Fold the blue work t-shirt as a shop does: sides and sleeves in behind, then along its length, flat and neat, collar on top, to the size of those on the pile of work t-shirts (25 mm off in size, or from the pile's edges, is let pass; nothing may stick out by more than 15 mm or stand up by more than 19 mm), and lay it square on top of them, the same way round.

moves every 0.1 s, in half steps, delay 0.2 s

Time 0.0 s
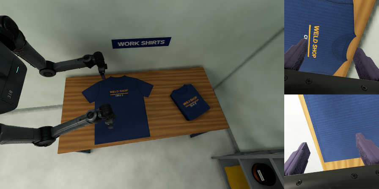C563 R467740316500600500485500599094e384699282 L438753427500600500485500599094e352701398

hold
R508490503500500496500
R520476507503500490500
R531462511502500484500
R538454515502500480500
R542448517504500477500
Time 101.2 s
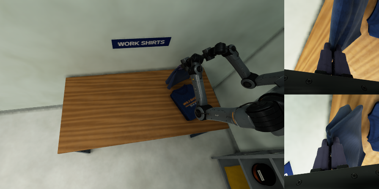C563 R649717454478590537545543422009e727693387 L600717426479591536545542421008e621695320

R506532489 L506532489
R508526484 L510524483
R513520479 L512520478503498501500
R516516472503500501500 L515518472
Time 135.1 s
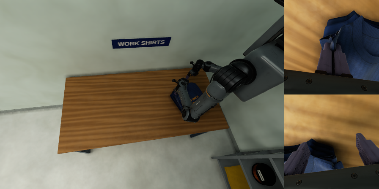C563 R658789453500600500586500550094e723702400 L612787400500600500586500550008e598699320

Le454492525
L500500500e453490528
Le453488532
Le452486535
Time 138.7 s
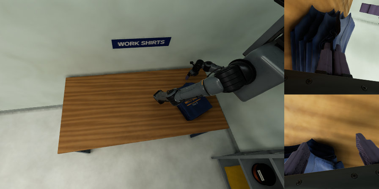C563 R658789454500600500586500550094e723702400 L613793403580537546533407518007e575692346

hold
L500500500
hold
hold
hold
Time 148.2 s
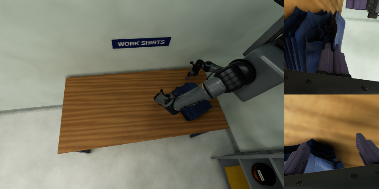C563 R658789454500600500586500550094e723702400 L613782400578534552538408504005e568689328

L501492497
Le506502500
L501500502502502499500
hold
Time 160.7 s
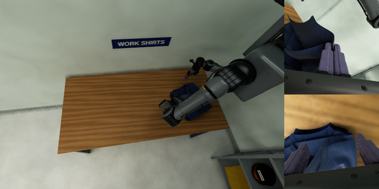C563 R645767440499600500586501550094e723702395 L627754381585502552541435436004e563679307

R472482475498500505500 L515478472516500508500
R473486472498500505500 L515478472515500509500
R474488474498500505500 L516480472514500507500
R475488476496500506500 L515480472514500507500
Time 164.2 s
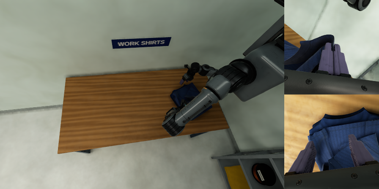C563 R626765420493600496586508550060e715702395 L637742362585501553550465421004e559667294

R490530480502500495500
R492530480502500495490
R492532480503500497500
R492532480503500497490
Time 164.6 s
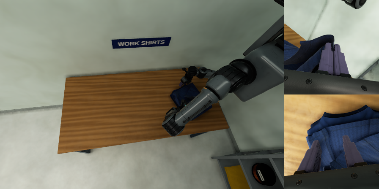C563 R624772416497600498586504550038e712701398 L637741362585501553550465421004e559667294

R494534479
R493534477501500497492
R494534479
R492534480500500500492
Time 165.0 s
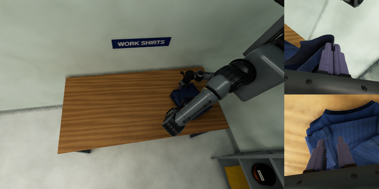C563 R622779411499600500587501550018e709701399 L637742362585501553550465421004e559667294

R495534476
R496534476
R499532481
R499532487
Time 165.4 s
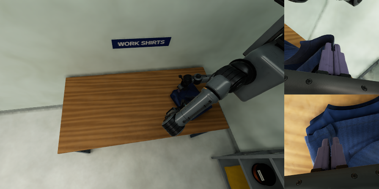C563 R621787406500600500587500550008e705700399 L637742362585501553550465421004e559667294

R500530494
R499528498500500500503
R499526498500500500503
R501522497501500502503
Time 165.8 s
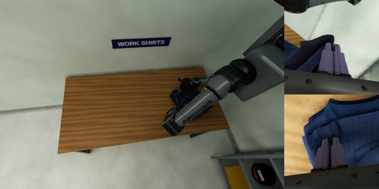C563 R621794404500600500587500550008e702700399 L637741362585501553550465421004e559667294

R502512499501500502497
R503506501500500500497
R502506499
hold
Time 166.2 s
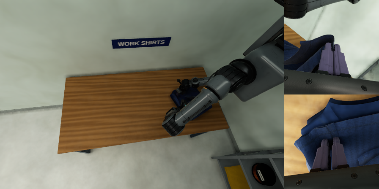C563 R621797403499600500587501550010e701700399 L637741363585501553550465421004e559667294

R503504501500500500508
hold
hold
hold
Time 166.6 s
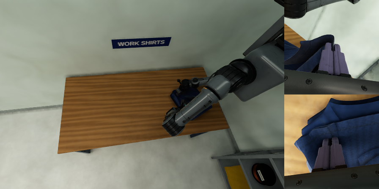C563 R620797403499600500587501550005e701700399 L637742362585501553550465421004e559667294

R507506501499500498500
R510506504
R514506507501500497500e505502496
R516506508
R519506509
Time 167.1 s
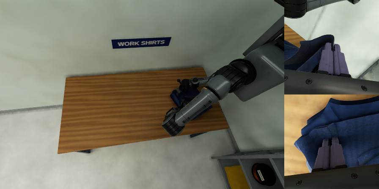C563 R621797404499600500587501550006e701700398 L637742362585501553550465421004e559667294

R522508511
R522508511
R524508512
R525508514
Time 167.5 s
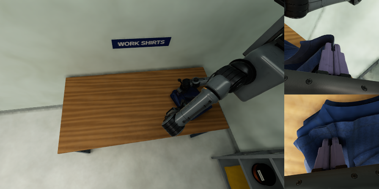C563 R623797405499600500587501550006e704700399 L637741362585501553550465421004e559667294

R524508512
R524508512
R524510512
R522510511
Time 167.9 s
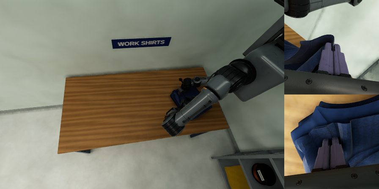C563 R626797407499600500587501550006e707701399 L637742362585501553550465421004e559667294

R522510511
R523510510
R521510509
R518510506
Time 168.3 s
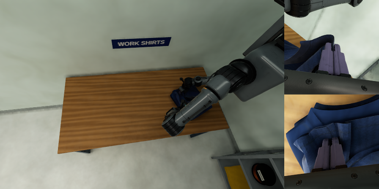C563 R628797409499600500587501550006e709701399 L637741362585501553550465421004e559667294

R515510505
hold
hold
R510510503500500496500
R506510500501500493500
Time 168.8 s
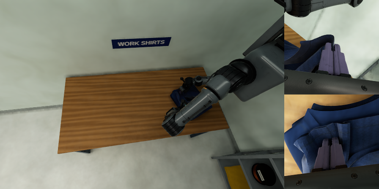C563 R629797409499600500587501550006e710701399 L637741362585501553550465421004e559667294

R503510497
R500510494
R494510490
R488508487
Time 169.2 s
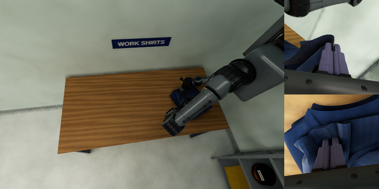C563 R629797409502600500587498550006e708701400 L638742363585501553550465421004e559667294

R482508483
R482508483
R482508483
R482508483
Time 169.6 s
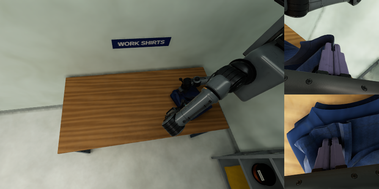C563 R626797407502600501587498550006e705700400 L638742363585501553550465421004e559667294

R482508483
R483508485
R485508485
R486508486
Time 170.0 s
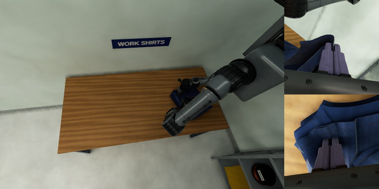C563 R623797405502600501587498550006e701700399 L638742363585501553550465421004e559667294

R488508487
R489508489
hold
hold
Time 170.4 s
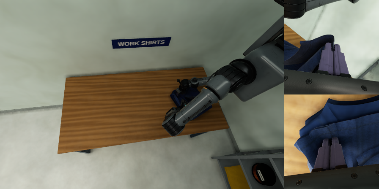C563 R621797404502600501587497550006e699699399 L638742363585501553550465421004e559667294

hold
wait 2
R498502494497500503500
R498498494498500505500
R498496496500500504500
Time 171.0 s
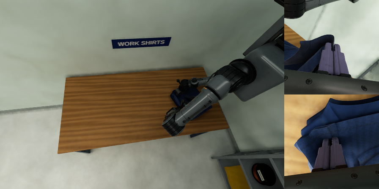C563 R620797403502600501587498550006e699699399 L638742363585501553550465421004e559667294

R498494496
hold
hold
hold
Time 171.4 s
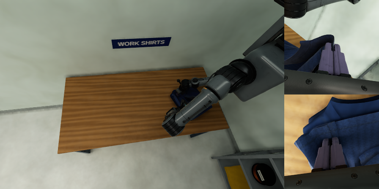C563 R620796402499600500587501550006e701700398 L637741362585501553550465421004e559667293

hold
R503500503
R509500505
R511500506499498498500
R511500506
R509500507500500500500
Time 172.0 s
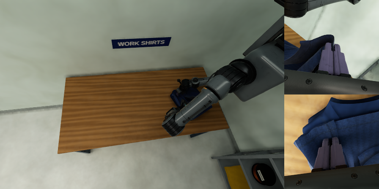C563 R621796403500600500587500550006e702700399 L637741362585501553550465421004e559667293

R511500506
R510502504
R509502505
Re506502493
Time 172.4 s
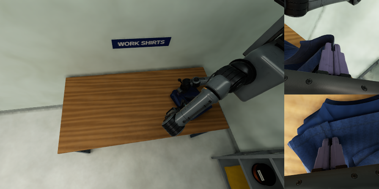C563 R623796405500600500586500550006e704700399 L637741362585501553550465421004e559667293

hold
hold
R500500500
hold
